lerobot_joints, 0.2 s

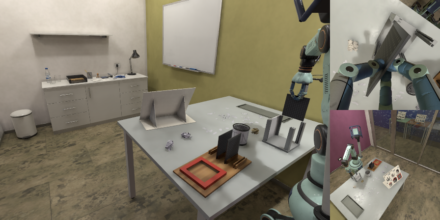R joints 58 4 98 10 72 -149, 241 -347 286, 0 0 -100, 3 100 0, 0, tips 0 -9 146, 5 4 145, -4 4 146. Torso joints 155. Base. Camera -164 864 594, 77 -53 -36, -56 -83 1
{"j1.pos": 58.0, "j2.pos": 4.1, "j3.pos": 98.0, "j4.pos": 10.2, "j5.pos": 72.2, "j6.pos": -148.9, "grip.pos": 0, "thumb_x.pos": 0.0, "thumb_y.pos": -9.2, "thumb_z.pos": 145.8, "index_x.pos": 5.3, "index_y.pos": 4.1, "index_z.pos": 144.8, "middle_x.pos": -4.1, "middle_y.pos": 4.0, "middle_z.pos": 145.6, "t1.pos": 155.0, "forward.pos": 0.0, "left.pos": 0.0, "turn_left.pos": 0.0}

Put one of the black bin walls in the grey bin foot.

{"j1.pos": 58.0, "j2.pos": 4.2, "j3.pos": 98.5, "j4.pos": 10.2, "j5.pos": 71.7, "j6.pos": -149.0, "grip.pos": 30, "thumb_x.pos": 0.0, "thumb_y.pos": 21.1, "thumb_z.pos": 123.5, "index_x.pos": -28.2, "index_y.pos": -16.1, "index_z.pos": 110.1, "middle_x.pos": 29.0, "middle_y.pos": -17.0, "middle_z.pos": 109.5, "t1.pos": 155.0, "forward.pos": -0.1, "left.pos": 0.0, "turn_left.pos": 0.0}
